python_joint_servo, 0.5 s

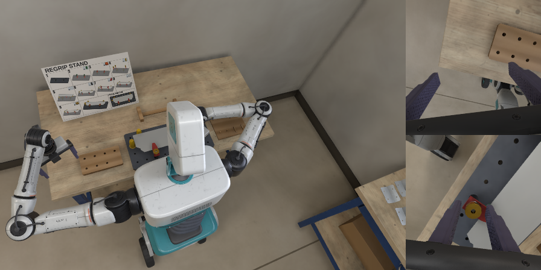R joints 91 56 -87 136 -88 92 146, 313 -194 73, 0 0 -100, 91 41 0, 45. L joints 60 81 -35 113 96 -114 52, 354 422 169, 1 0 -100, 35 -94 0, 128. Torso joints 361. Base. Camera -234 197 1328, 39 -32 -87, -40 -90 15
right.servo_j([1.583, 0.972, -1.527, 2.369, -1.529, 1.604, 2.546])
right.gripper.move(0.045)
left.servo_j([1.041, 1.420, -0.617, 1.975, 1.673, -1.988, 0.901])
left.gripper.move(0.128)
torso.move(0.361)
base.move(0.000, 0.000, 0.000)

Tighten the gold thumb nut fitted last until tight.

right.servo_j([1.560, 0.974, -1.502, 2.369, -1.534, 1.617, 1.931])
